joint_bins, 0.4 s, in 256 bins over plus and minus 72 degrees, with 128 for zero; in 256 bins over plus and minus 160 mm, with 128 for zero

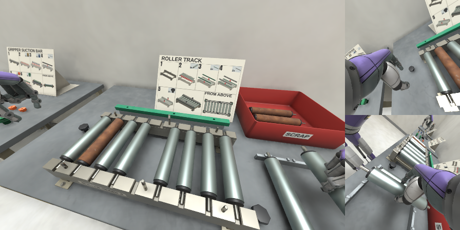R joints 100 112 -70 117 133 -74 -78, 305 -385 901, 0 0 -100, 22 98 0, 21, tips 19 20 125, 20 68 126, 7 45 63, -10 43 56. L joints 134 91 -74 114 86 -80 23, 459 404 1011, 0 0 -100, -100 0 0, 26, tips 15 -18 124, 15 -76 125, 7 -43 74, -10 -40 66. Torso joints 309. Base. Head 0 39. Camera 203 0 1201, 78 0 -63, 0 -100 0

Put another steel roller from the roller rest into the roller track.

129 123 144 133 130 122 146 16 128 128 128 128 128 128 128 128 128 128 128 128 128 128 128 128 128 128 128 70 128 128 128 128 128 128 128 128 128 128 128 128 128 128 128 128 128 128
